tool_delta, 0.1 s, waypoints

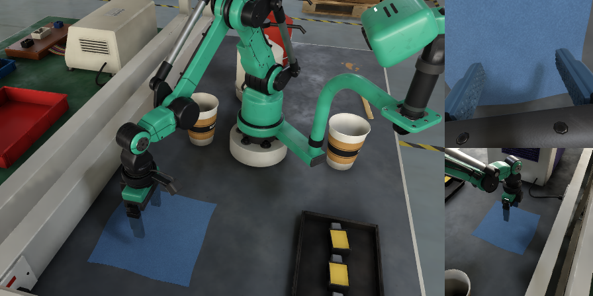R -135 524 445, 0 100 0, -25 0 -97, 67. Camera 587, 0 63 78, 100 -1 0

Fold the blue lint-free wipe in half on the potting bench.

R500484499500500500509
